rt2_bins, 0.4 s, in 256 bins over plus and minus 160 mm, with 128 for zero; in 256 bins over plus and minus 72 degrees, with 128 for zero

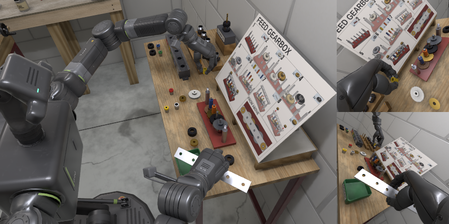R 507 -106 138, 25 28 -93, 62 69 37, 26, tips 15 25 124, 24 66 126, 5 67 125, -10 43 56, -22 42 51. L 596 326 132, 0 0 -100, -92 38 0, 6, tips 15 -35 124, 25 -56 125, 6 -57 125, -10 -43 56, -22 -42 51. Base. Camera 404 -448 782, 2 67 -74, 98 -14 -10

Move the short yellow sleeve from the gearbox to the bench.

0 128 128 128 128 128 128 225 128 128 128 128 128 128 128 128 128 128 128 128 128 128 128 128 177 117 128 128 131 255 128 128 128 128 128 128 128 128 128 128 128 128 128 128 128 128 128 128
